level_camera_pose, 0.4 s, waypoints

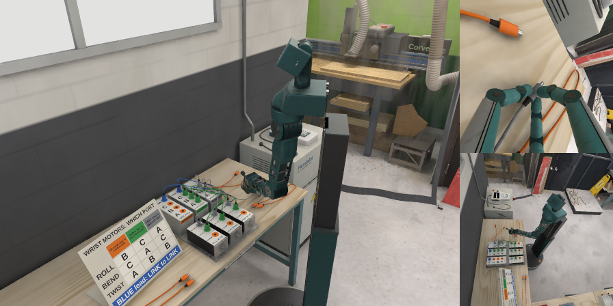R 143 1211 1743, 47 67 57, 88 -33 -35, 11, tips 0 -16 152, 9 5 150, -14 8 152. Base. Camera 1252, -1 48 88, 100 2 0
R536803686547567557588467465011t500500500i500500500m500500500 B500500500

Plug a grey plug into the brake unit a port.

R536801686547567557588467465000t500504499i499499500m505497498
